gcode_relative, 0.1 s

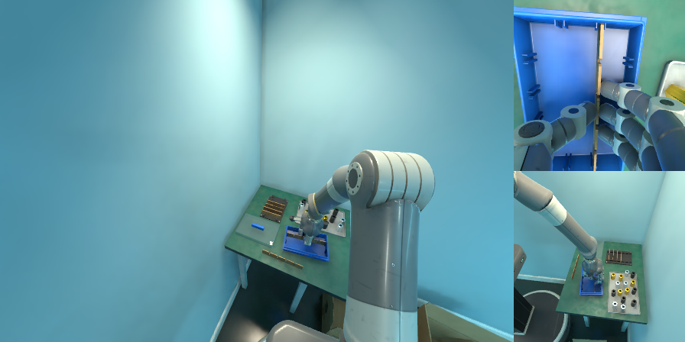R 558 99 843, 10 1 -100, 99 5 10, 1, tips 0 -15 176, 30 9 178, 0 9 178, -30 9 178. Base. Camera 22 184 1637, 75 25 -62, 32 -95 0

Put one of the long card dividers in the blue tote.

G91 G1 X-0.4 Y-0.1 Z-0.3 A0.0 B0.0 C0.0 S6.3
M100 (thumb) 0.0 -3.0 0.4
M100 (index) 0.0 1.5 0.2
M100 (middle) 0.0 1.5 0.2
M100 (ring) 0.0 1.5 0.2
